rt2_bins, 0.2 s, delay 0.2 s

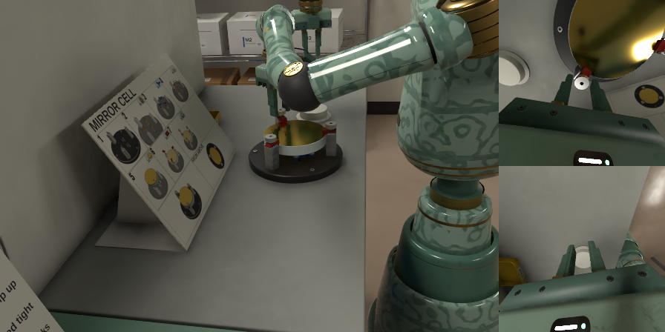R 383 -336 158, 0 1 -100, -96 -27 0, 24. L 437 -23 106, 0 0 -100, 58 82 0, 34. Base. Camera 247 1145 587, 21 -86 -48, -98 -19 -8

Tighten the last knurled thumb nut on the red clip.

0 128 128 128 128 128 128 198 128 128 128 128 128 209 177 128 128 128
